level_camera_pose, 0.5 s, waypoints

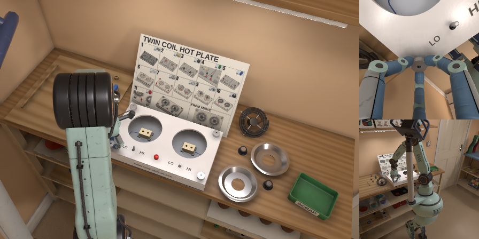R -199 953 597, 0 100 0, -3 0 -100, 22, tips 0 -19 145, 17 8 146, -16 10 145. Base. Camera 1030, 4 80 60, 100 -5 0
R450738399500600500497500400022t500500500i500500500m500500500 B500500500

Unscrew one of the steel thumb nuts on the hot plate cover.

R450738399500600500436500423031t500496500i503502500m496502500
